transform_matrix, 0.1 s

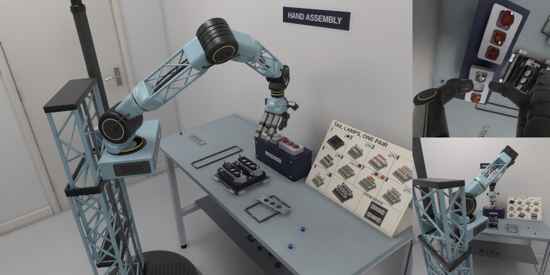R 718 204 175, -1 -2 -100, -71 -70 3, 28, tips 0 -27 158, 30 122 159, 0 24 160, -30 124 158. Base. Camera 405 -1268 936, -1 89 -46, 99 -4 -10
matrix: 0.699 -0.715 -0.015 0.718 -0.715 -0.699 -0.023 0.204 0.006 0.027 -1.000 0.175; gripper: 0.028; thumb: 0.000 -0.027 0.158; index: 0.030 0.122 0.159; middle: 0.000 0.024 0.160; ring: -0.030 0.124 0.158
base: 0.000 0.000 0.000

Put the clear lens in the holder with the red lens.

matrix: 0.759 -0.651 -0.005 0.717 -0.651 -0.759 -0.018 0.203 0.009 0.017 -1.000 0.168; index: 0.030 0.125 0.156; middle: 0.000 0.025 0.160; ring: -0.030 0.125 0.156
